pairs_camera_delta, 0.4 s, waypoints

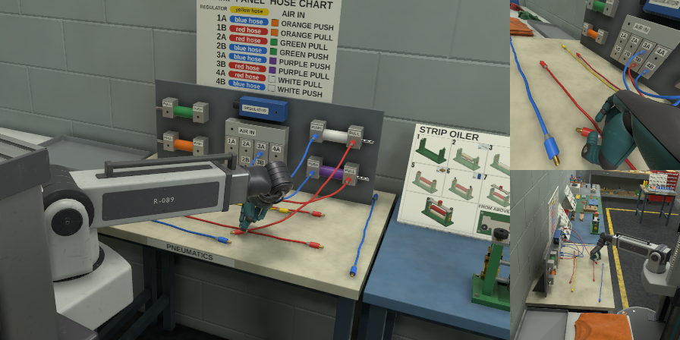R -38 156 1451, -36 88 30, -5 -34 94, 6, tips 17 30 104, 18 66 105, 6 36 86, -8 31 79, -18 32 70. Base. Camera 719, 4 -92 -38

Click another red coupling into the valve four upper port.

position x=-1 y=+9 z=+2 rotation rx=-0.2 ry=-0.5 rz=-0.2 grip=-1 thumb thumb_x=+0 thumb_y=+0 thumb_z=+0 index index_x=+0 index_y=+0 index_z=+0 middle middle_x=+0 middle_y=+0 middle_z=+0 ring ring_x=+0 ring_y=+0 ring_z=+0 little little_x=+0 little_y=+0 little_z=-1 | base forward=+0 left=+0 turn_left=+0.0
